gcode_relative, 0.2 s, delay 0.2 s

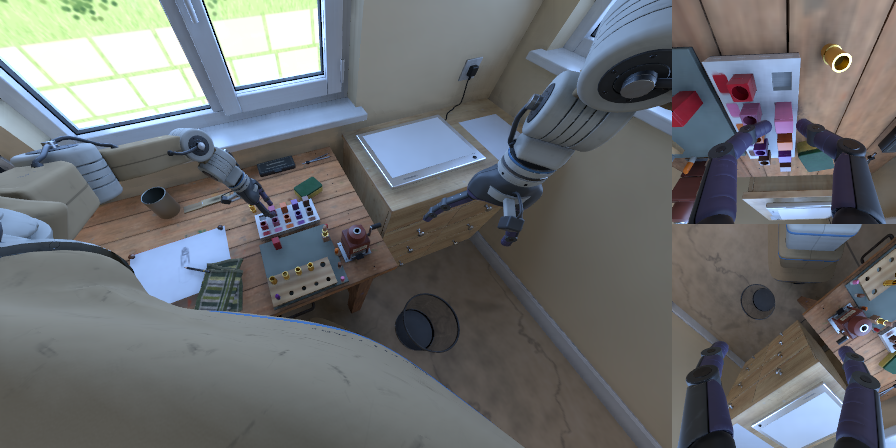R 390 -123 298, 0 0 -100, 0 100 0, 126, tips 0 -74 146, 0 74 147. L 422 403 57, 24 -25 -94, 72 69 0, 28, tips 0 22 146, 0 -22 147. Base. Camera 83 28 671, 50 20 -84, 37 -93 0

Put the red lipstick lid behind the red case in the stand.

T2 G91 G1 X-16.9 Y-12.5 Z8.3 A2.4 B2.3 C0.1 S29.0
